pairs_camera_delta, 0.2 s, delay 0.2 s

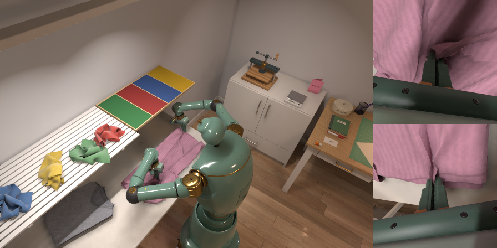R -14 51 2073, 25 83 51, -78 -14 61, 3. L -193 351 1739, 11 79 60, -97 -6 25, 3. Base. Camera 2302, 8 -71 -70

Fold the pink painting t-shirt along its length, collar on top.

R: position x=+7 y=+5 z=+0 rotation rx=-0.8 ry=+0.9 rz=-0.9 grip=+17 | L: position x=+7 y=+10 z=+2 rotation rx=-0.5 ry=+0.5 rz=-0.5 grip=+17 | base forward=+0 left=+0 turn_left=+0.0
